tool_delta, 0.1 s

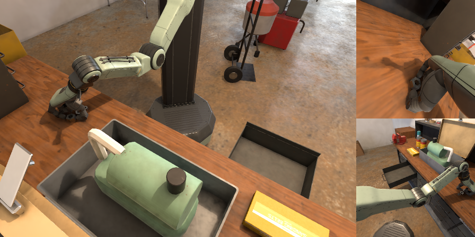R -406 640 555, 0 100 0, -100 0 7, 26, tips 22 25 129, 23 88 130, 8 52 82, -13 49 73. Camera 920, 2 75 66, 100 -3 0

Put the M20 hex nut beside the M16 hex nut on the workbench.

R500500495500500500499t500501499i500499500m500500505r500499506
